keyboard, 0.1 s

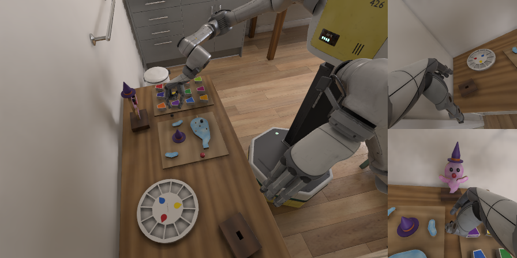R -128 612 645, -8 89 -46, -99 -1 14, 14, tips 15 29 134, 17 72 136, 7 47 80, -11 44 71. L 182 412 192, 0 100 0, 85 0 52, 104, tips 9 10 133, 25 -112 135, 6 -113 135, -11 -113 131. Camera 689, -5 77 63, 100 7 0

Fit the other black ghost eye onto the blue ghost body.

R> a4 f4 w2 k1 e2 x1 index 0 2 0
